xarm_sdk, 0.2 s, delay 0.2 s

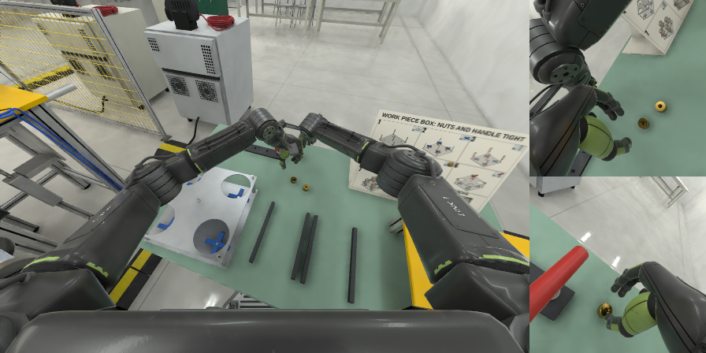R 687 -167 46, 0 1 -100, 96 -28 0, 36, tips 15 22 125, 24 72 126, 7 72 126, -10 40 66, -21 39 60. L 535 -91 118, -3 -1 -100, -60 80 1, 36, tips 15 -21 125, 23 -72 125, 6 -73 125, -10 -40 66, -21 -39 59. Base. Head 0 52. Camera 100 -1 591, 62 0 -79, 0 -100 0
right.set_servo_cartesian([686.8, -166.7, 45.8, -179.8, -0.3, 73.8])
right.set_gripper_position(316)
right.move_thumb(14.6, 21.6, 124.5)
right.move_index(23.8, 72.3, 125.6)
right.move_middle(6.5, 72.1, 125.6)
right.move_ring(-9.7, 40.2, 66.0)
right.move_little(-21.5, 39.3, 59.6)
left.set_servo_cartesian([534.5, -91.1, 118.2, 179.6, -1.8, -143.1])
left.set_gripper_position(322)
left.move_thumb(15.1, -21.1, 124.6)
left.move_index(23.2, -72.2, 125.4)
left.move_middle(6.4, -72.7, 125.0)
left.move_ring(-9.6, -39.9, 65.5)
left.move_little(-21.2, -38.7, 59.1)
base.move(0.0, 0.0, 0.0)
head.move(0.0, 51.7)

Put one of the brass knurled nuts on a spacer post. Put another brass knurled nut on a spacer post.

right.set_servo_cartesian([686.8, -166.8, 45.7, -179.8, -0.2, 73.8])
right.set_gripper_position(312)
right.move_thumb(14.6, 21.7, 124.5)
right.move_index(23.9, 72.2, 125.6)
right.move_middle(6.5, 72.1, 125.7)
right.move_ring(-9.8, 40.2, 65.6)
right.move_little(-21.4, 38.6, 59.7)
left.set_servo_cartesian([541.7, -121.8, 51.1, 180.4, -1.0, -146.7])
left.set_gripper_position(317)
left.move_thumb(15.0, -21.6, 124.8)
left.move_index(23.3, -71.8, 125.6)
left.move_ring(-9.7, -40.0, 65.7)
left.move_little(-21.0, -38.7, 59.0)
